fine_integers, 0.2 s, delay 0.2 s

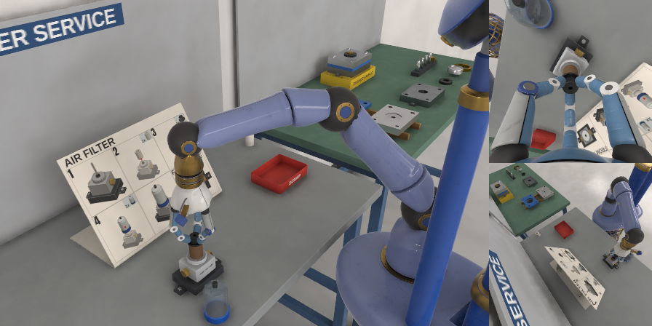R 344 467 1011, 1 0 -100, 96 28 0, 18, tips 0 -17 146, 14 9 146, -16 8 146. Base. Camera -380 850 1699, 69 -50 -52, -60 -80 -2
34413,46714,101129,18836,25092,49,1814,0,-1699,14581,1417,875,14627,-1563,802,14598,0,0,0

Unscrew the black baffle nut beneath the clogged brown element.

34459,46697,101191,5228,30964,-48,357,0,-320,13879,-285,-425,13527,439,99,13597,3,8,0
